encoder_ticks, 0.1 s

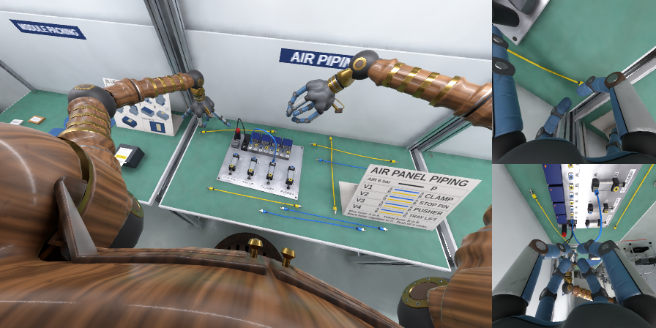R joints 43 91 -96 98 115 -57 -88, 706 -40 340, -3 58 -81, -69 58 44, 27, tips 0 -23 178, 23 0 179, 0 23 179, -23 0 179. L joints 53 80 -106 76 83 -73 28, 753 439 111, -1 1 -100, -100 -4 0, 20, tips 0 20 163, 144 0 159, 0 -20 163, -145 0 159. Torso joints 442. Base. Camera 104 18 870, 49 13 -86, 25 -97 0
2536,3081,950,3158,3356,1403,1046,27,0,-23,178,23,0,179,0,23,179,-23,0,179,2649,2953,844,2911,2988,1221,2364,20,0,20,163,144,0,159,0,-20,163,-145,0,159,442,0,0,2048

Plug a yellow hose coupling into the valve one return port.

2536,3081,950,3159,3356,1403,1046,27,0,-23,178,23,0,179,0,23,179,-23,0,179,2627,2938,859,2870,2983,1223,2443,21,0,20,163,147,0,157,0,-20,163,-147,0,157,442,0,0,2048
